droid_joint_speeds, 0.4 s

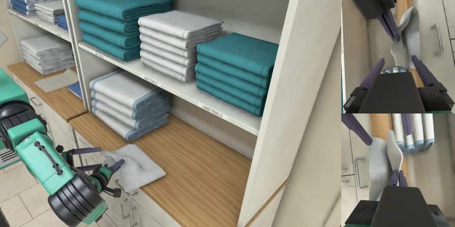R joints 1 82 -71 117 -93 -45 77, 361 -168 62, 87 40 -28, 39 -20 90, 5. L joints 0 30 -82 98 -96 -55 24, 312 -81 63, 88 -46 -7, -6 3 -100, 79. Torso joints 789. Camera -37 -865 810, 58 60 -55, 72 -69 0

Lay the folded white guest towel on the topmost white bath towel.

[0.00, 0.00, 0.00, 0.00, 0.00, 0.00, 0.00, 1.00, 0.04, -0.18, 0.16, -0.12, 0.19, 0.03, -0.14, 0.01, 0.000]
